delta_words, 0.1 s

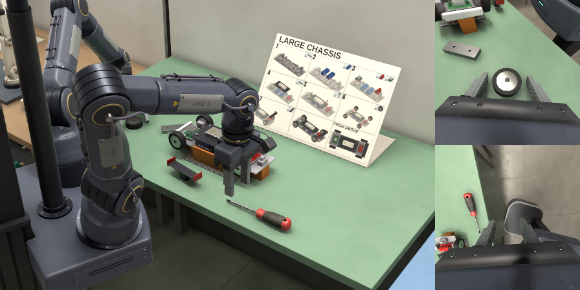R 35 884 1202, 0 100 0, -62 0 -78, 48. L -283 1085 1824, 27 60 -75, -94 0 -34, 76. Base. Camera 1101, -1 54 84, 100 1 0

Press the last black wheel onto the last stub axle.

R right 0 L away 1 tipaway 0 close 40 B500500500
